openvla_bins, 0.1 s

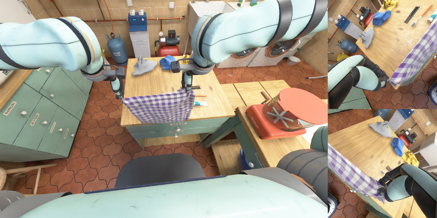R 82 -64 399, 1 76 64, -8 -64 76, 0, tips 9 41 101, 18 45 104, 2 47 106. L -154 -44 385, 0 77 64, -1 64 -77, 0, tips 15 -42 101, 16 -46 106, 4 -37 101. Base. Head -6 54. Camera 1422, 1 -53 -85

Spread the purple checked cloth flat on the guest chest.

128 122 118 128 130 129 0 128 128 128 128 128 128 128 128 128 128 122 119 128 127 125 0 128 128 128 128 128 128 128 128 128 128 128 128 128 128
